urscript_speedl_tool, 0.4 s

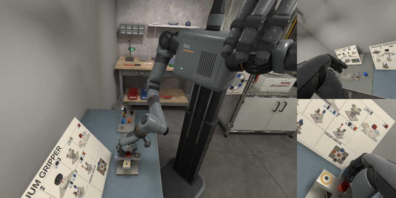R -80 606 475, 0 100 -1, -100 0 6, 33, tips 17 21 124, 26 71 125, 6 71 125, -13 42 62. L 179 41 261, 0 100 0, 74 0 67, 96, tips 17 13 122, 29 -106 123, 6 -107 125, -18 -107 121. Base. Camera 700, 2 51 86, 100 -4 0

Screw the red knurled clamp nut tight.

speedl(in_tool([0.001, -0.004, -0.001, 0.01, -0.02, -1.98]), a=5) # right
rq_move(169) # right
set_thumb([0.000, 0.000, 0.000]) # right
set_index([0.000, 0.000, 0.000]) # right
set_middle([0.000, 0.000, 0.000]) # right
set_ring([0.001, 0.000, 0.009]) # right
speedl(in_tool([0.000, 0.000, 0.000, 0.00, 0.00, 0.00]), a=5) # left
rq_move(0) # left
set_thumb([0.000, 0.000, 0.000]) # left
set_index([0.000, 0.000, 0.000]) # left
set_middle([0.000, 0.000, 0.000]) # left
set_ring([0.000, 0.000, 0.000]) # left
set_base([0.000, 0.000, 0.000])
